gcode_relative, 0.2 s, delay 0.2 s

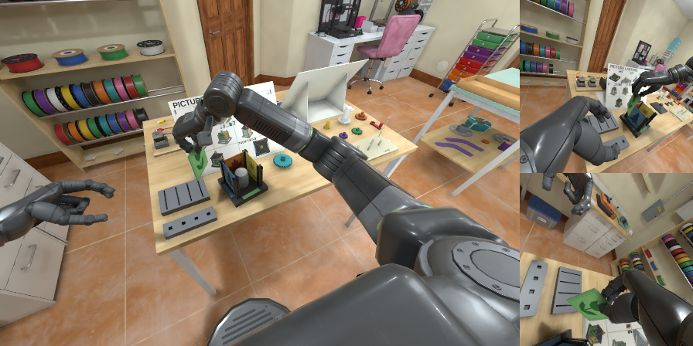R 529 -17 1093, 22 -4 -98, 49 87 8, 0, tips 15 41 125, 23 54 126, 6 53 125, -10 41 57, -22 41 52. L 402 197 1111, -7 -82 -57, -100 9 0, 50, tips 15 -15 124, 24 -79 126, 6 -80 125, -10 -40 67, -22 -39 60. Base. Head -23 48. Camera 65 -28 1466, 61 -26 -75, -38 -92 0

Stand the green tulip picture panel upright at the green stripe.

T1 G91 G1 X-10.0 Y-25.2 Z6.7 A-0.1 B0.0 C-9.2 S0.4
T2 G91 G1 X0.0 Y0.0 Z0.0 A0.0 B0.0 C0.0 S50.1
